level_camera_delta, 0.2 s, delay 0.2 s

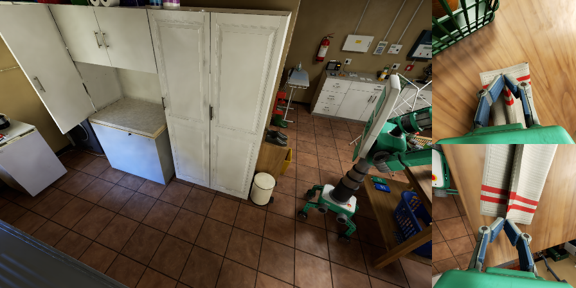R 1679 1060 739, 25 97 -3, 74 -21 -64, 3. L 1951 1061 1059, 41 90 -13, 69 -40 -60, 3. Base. Camera 2028, 1 63 78, 100 -2 0

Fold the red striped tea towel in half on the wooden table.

R504500480500500500498 L505500480500500500497 B485513500
